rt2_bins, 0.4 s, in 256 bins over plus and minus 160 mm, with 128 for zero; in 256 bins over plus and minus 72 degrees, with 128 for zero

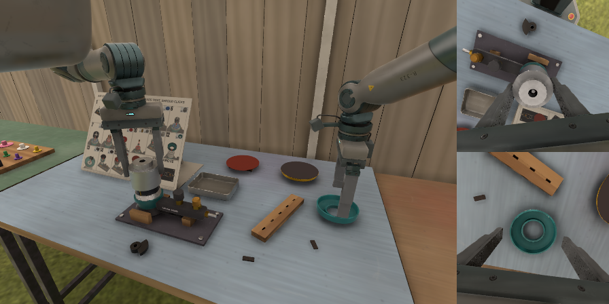R 482 -439 58, 0 0 -100, 100 9 0, 121. L 306 32 139, 0 0 -100, -50 87 0, 72. Base. Camera -105 -379 431, 83 36 -42, 39 -92 -2

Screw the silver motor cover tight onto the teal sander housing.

0 128 128 128 128 128 128 15 128 128 123 128 128 128 126 128 128 128
